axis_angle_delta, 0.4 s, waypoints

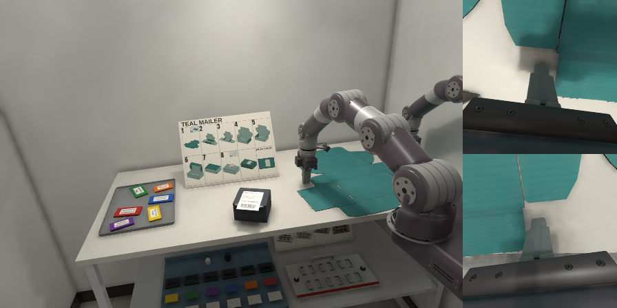R 597 -277 24, 6 -1 -100, 99 11 6, 0. L 600 195 24, 5 0 -100, -99 10 -5, 0. Base. Camera -391 717 659, 89 -19 -41, -25 -96 -9

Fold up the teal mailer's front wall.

right position: -0.2 0.0 -1.9; rotation: 0.05 -0.99 0.10 0.1
left position: -0.3 -0.1 -1.9; rotation: 0.40 -0.91 0.05 0.1
